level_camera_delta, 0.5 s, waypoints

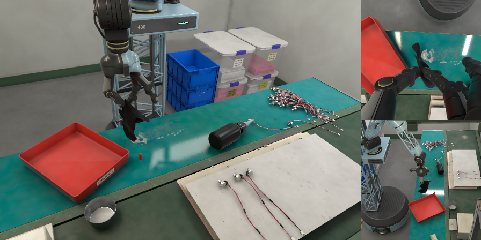R -159 458 696, 2 100 1, 89 -2 46, 0, tips 0 -12 176, 30 95 176, 0 10 179, -30 95 176. Camera 633, 4 61 80, 100 -6 0

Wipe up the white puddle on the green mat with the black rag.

R484537487499500500500t500514493i500501500m500478489r500501500
